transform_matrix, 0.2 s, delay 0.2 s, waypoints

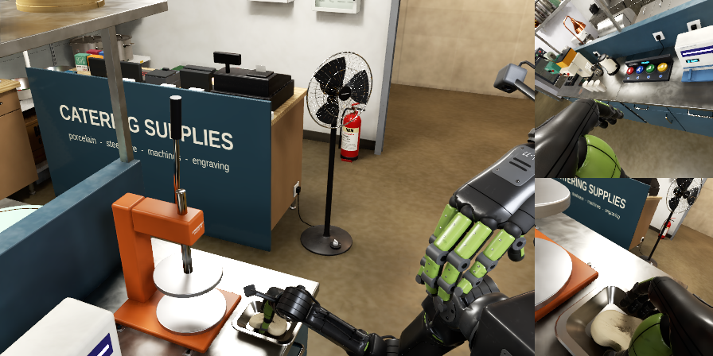R 299 -609 29, 27 -25 -93, -48 -87 9, 60, tips 15 10 125, 21 84 126, 4 84 126, -13 85 121, -27 87 109. L 295 -7 643, 0 0 -100, -100 0 0, 96, tips 15 12 123, 21 -106 124, 4 -106 125, -13 -107 122, -28 -104 102. Camera 653 301 970, -33 -82 -47, -93 37 0
right matrix: 0.833 -0.481 0.273 0.299 -0.423 -0.872 -0.246 -0.609 0.357 0.089 -0.930 0.029; gripper: 0.060; thumb: 0.015 0.010 0.125; index: 0.021 0.084 0.126; middle: 0.004 0.084 0.126; ring: -0.013 0.085 0.121; little: -0.027 0.087 0.109
left matrix: 0.001 -1.000 -0.001 0.295 -1.000 -0.001 0.002 -0.007 -0.002 0.001 -1.000 0.643; gripper: 0.096; thumb: 0.015 0.012 0.123; index: 0.021 -0.106 0.124; middle: 0.004 -0.106 0.125; ring: -0.013 -0.107 0.122; little: -0.028 -0.104 0.102

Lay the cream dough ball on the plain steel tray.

right matrix: 0.833 -0.481 0.273 0.298 -0.423 -0.872 -0.246 -0.609 0.357 0.089 -0.930 0.035; gripper: 0.074; thumb: 0.015 0.002 0.125; index: 0.021 0.091 0.126; middle: 0.004 0.091 0.126; ring: -0.013 0.091 0.121; little: -0.027 0.092 0.108
left matrix: 0.001 -1.000 0.000 0.294 -1.000 -0.001 0.001 -0.007 -0.001 0.000 -1.000 0.643
